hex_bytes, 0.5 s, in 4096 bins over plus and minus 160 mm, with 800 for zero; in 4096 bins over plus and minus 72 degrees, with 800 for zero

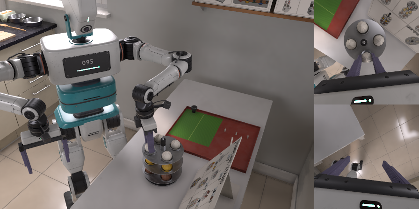R -403 819 787, 0 100 0, -89 0 -45, 128. L -16 800 875, 10 99 3, 28 0 -96, 38. Base. Camera 1758, 1 56 83, 100 -2 0

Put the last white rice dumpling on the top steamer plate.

800800800800800800000814807891800800800B66800800800
